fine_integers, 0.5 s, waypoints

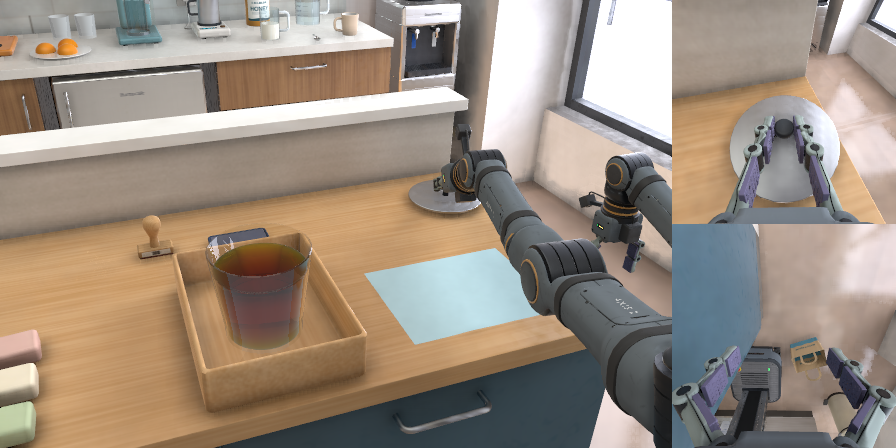R 641 -217 795, 0 0 -100, 0 -100 0, 106. L 865 32 937, 83 -19 -53, -22 -97 0, 24. Camera -190 655 1503, 83 -30 -48, -34 -94 0
64125,-21695,79455,31410,-2,-34,10594,86456,3247,93703,26358,-2971,14676,2406

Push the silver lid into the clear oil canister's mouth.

64139,-21686,79546,31401,-5,-10,10600,86344,3282,93850,26336,-2962,14707,0
